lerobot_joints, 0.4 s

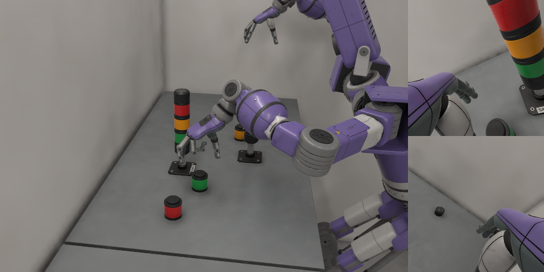R joints 42 114 24 102 109 -80 20, 439 -385 321, 0 0 -100, 100 0 0, 96, tips 15 -12 123, 21 106 124, 4 106 125, -13 107 122. L joints 123 55 -78 105 59 -88 67, 591 255 115, 0 0 -100, -94 -34 0, 92, tips 15 6 124, 24 -101 125, 6 -101 125, -10 -41 66. Torso joints 328. Base. Camera 426 1366 718, 12 -89 -43, -99 -14 1
{"right_j1.pos": 41.7, "right_j2.pos": 113.6, "right_j3.pos": 24.3, "right_j4.pos": 101.5, "right_j5.pos": 109.3, "right_j6.pos": -80.1, "right_j7.pos": 20.4, "right_grip.pos": 100, "right_thumb_x.pos": 15.0, "right_thumb_y.pos": -12.0, "right_thumb_z.pos": 123.1, "right_index_x.pos": 21.1, "right_index_y.pos": 105.6, "right_index_z.pos": 124.2, "right_middle_x.pos": 4.0, "right_middle_y.pos": 106.2, "right_middle_z.pos": 125.3, "right_ring_x.pos": -12.5, "right_ring_y.pos": 106.7, "right_ring_z.pos": 121.6, "left_j1.pos": 123.0, "left_j2.pos": 54.8, "left_j3.pos": -77.5, "left_j4.pos": 104.9, "left_j5.pos": 58.6, "left_j6.pos": -88.5, "left_j7.pos": 67.2, "left_grip.pos": 96, "left_thumb_x.pos": 15.3, "left_thumb_y.pos": 6.4, "left_thumb_z.pos": 124.1, "left_index_x.pos": 24.1, "left_index_y.pos": -100.6, "left_index_z.pos": 125.3, "left_middle_x.pos": 5.8, "left_middle_y.pos": -100.7, "left_middle_z.pos": 125.2, "left_ring_x.pos": -10.0, "left_ring_y.pos": -40.6, "left_ring_z.pos": 65.7, "t1.pos": 328.1, "forward.pos": 0.0, "left.pos": 0.0, "turn_left.pos": 0.0}

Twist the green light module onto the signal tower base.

{"right_j1.pos": 41.7, "right_j2.pos": 113.7, "right_j3.pos": 24.3, "right_j4.pos": 101.5, "right_j5.pos": 109.3, "right_j6.pos": -80.1, "right_j7.pos": 20.4, "right_grip.pos": 100, "right_thumb_x.pos": 14.9, "right_thumb_y.pos": -11.9, "right_thumb_z.pos": 123.1, "right_index_x.pos": 21.1, "right_index_y.pos": 105.6, "right_index_z.pos": 124.3, "right_middle_x.pos": 3.9, "right_middle_y.pos": 106.2, "right_middle_z.pos": 125.3, "right_ring_x.pos": -12.6, "right_ring_y.pos": 106.7, "right_ring_z.pos": 121.6, "left_j1.pos": 122.2, "left_j2.pos": 54.8, "left_j3.pos": -77.7, "left_j4.pos": 104.9, "left_j5.pos": 58.0, "left_j6.pos": -87.9, "left_j7.pos": 67.7, "left_grip.pos": 96, "left_thumb_x.pos": 15.2, "left_thumb_y.pos": 6.6, "left_thumb_z.pos": 124.0, "left_index_x.pos": 24.2, "left_index_y.pos": -100.6, "left_index_z.pos": 125.3, "left_middle_x.pos": 5.9, "left_middle_y.pos": -100.7, "left_middle_z.pos": 125.3, "left_ring_x.pos": -10.0, "left_ring_y.pos": -40.2, "left_ring_z.pos": 66.1, "t1.pos": 328.1, "forward.pos": 0.0, "left.pos": 0.0, "turn_left.pos": 0.0}
